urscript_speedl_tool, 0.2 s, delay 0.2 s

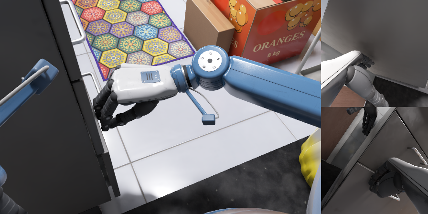R -116 579 386, -56 82 -8, -81 -57 -12, 0, tips 21 58 176, 34 73 177, 8 71 177, -14 59 86, -31 57 78. L -243 382 126, 0 100 0, 93 0 -37, 136, tips 21 16 175, 30 -149 177, 6 -149 178, -18 -150 173, -40 -147 146. Camera 911, 1 80 60, 100 -2 0

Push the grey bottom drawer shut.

speedl(in_tool([0.002, 0.004, 0.002, 0.00, 0.00, 0.00]), a=5) # right
rq_move(255) # right
set_thumb([0.000, 0.000, 0.000]) # right
set_index([0.000, 0.000, 0.000]) # right
set_middle([0.000, 0.000, 0.000]) # right
set_ring([0.000, 0.000, 0.000]) # right
set_little([0.000, 0.000, 0.000]) # right
speedl(in_tool([0.002, 0.000, 0.000, 0.00, 0.00, 0.00]), a=5) # left
rq_move(0) # left
set_thumb([0.000, 0.000, 0.000]) # left
set_index([0.000, 0.000, 0.000]) # left
set_middle([0.000, 0.000, 0.000]) # left
set_ring([0.000, 0.000, 0.000]) # left
set_little([0.000, 0.000, 0.000]) # left
